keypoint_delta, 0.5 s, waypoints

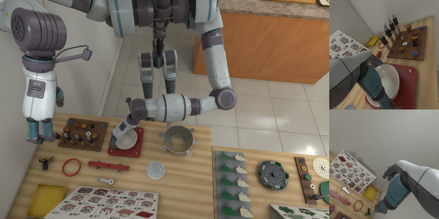R -309 516 256, -25 97 5, -8 3 -100, 91, tips 22 2 154, 33 111 155, 9 115 154. L -199 1045 415, 1 100 1, 77 -2 64, 119, tips 21 20 148, 30 -133 152, 6 -128 155. Base. Camera 1113, 3 87 50, 100 -3 0

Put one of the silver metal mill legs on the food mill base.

R479630511524503469493499552t500519500i500478500m501479500 L500501500502499501502500501t500509495i499489491m500484492 B500500500
